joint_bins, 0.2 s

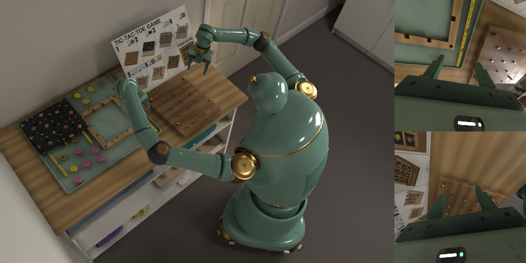R joints 123 22 -79 77 -122 121 83, 630 -81 119, 4 16 -99, -91 -39 -10, 69. L joints 131 40 -95 66 154 -121 62, 657 276 116, -4 -22 -98, -14 -96 22, 72. Torso joints 103. Base. Camera -43 839 1386, 30 -44 -85, -77 -64 5

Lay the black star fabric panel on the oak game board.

129 117 126 117 130 121 105 160 126 123 129 120 128 128 125 157 128 128 128 128
